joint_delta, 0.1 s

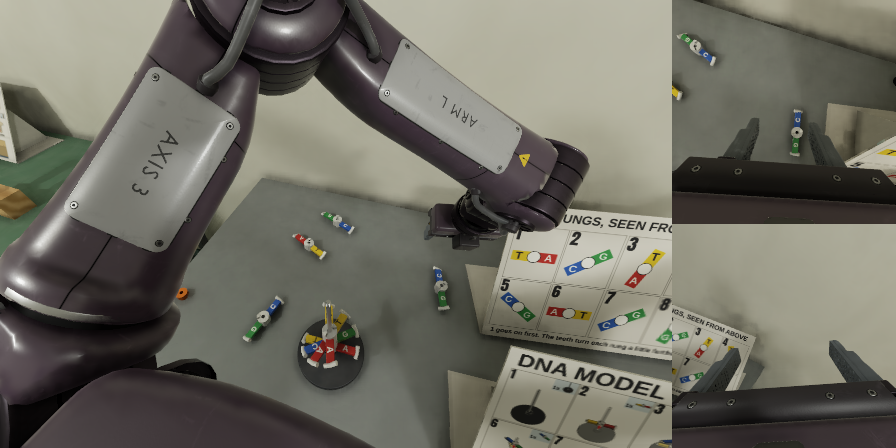R joints 36 108 -43 66 3 58 -105, 509 -669 456, 91 36 -20, 41 -80 43, 110. L joints 130 -7 -128 92 -60 14 24, 545 -11 200, 43 16 -89, 35 -94 0, 60. Torso joints 689. Base. Head 26 47. Camera 126 30 620, 61 30 -73, 44 -90 0

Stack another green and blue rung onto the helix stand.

R500500500499500501500500 L454480493479503467508500 B500500500 E500500
